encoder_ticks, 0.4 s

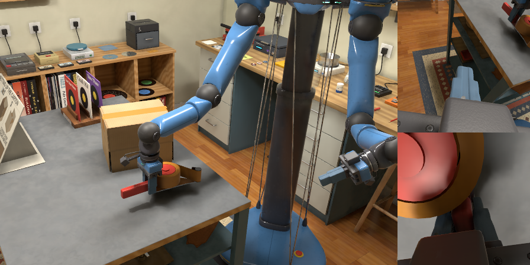R joints 23 37 54 0 -90 -163, 604 -444 57, 2 -1 -100, 64 77 0, 26. L joints 12 24 87 62 -90 -67, 638 132 242, 35 -83 -44, -92 -38 0, 0. Torso joints 770. Base. Camera 1703 23 931, -85 -23 -48, -27 96 3
2315,2471,2659,2047,1027,189,26,2184,2320,3037,2753,1025,1286,0,770,0,0,2048

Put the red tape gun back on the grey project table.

2313,2487,2562,2045,1102,193,0,2185,2318,3039,2754,1025,1286,0,770,0,0,2048
